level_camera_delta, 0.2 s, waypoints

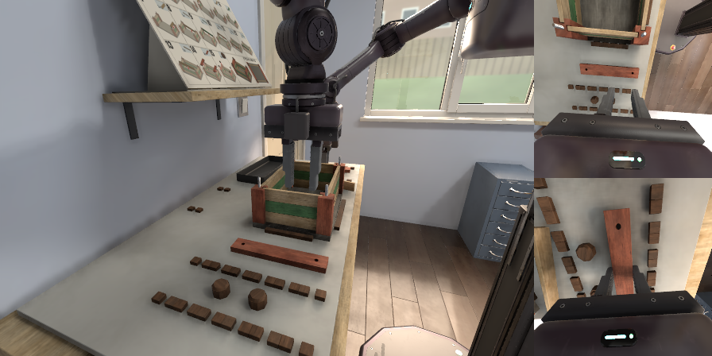R 216 291 918, 0 100 0, 37 0 93, 33. L 53 147 385, 0 100 0, 93 0 -38, 30. Camera 323, -1 34 94, 100 3 0

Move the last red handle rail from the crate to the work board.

R501503501500500500467 L500500500
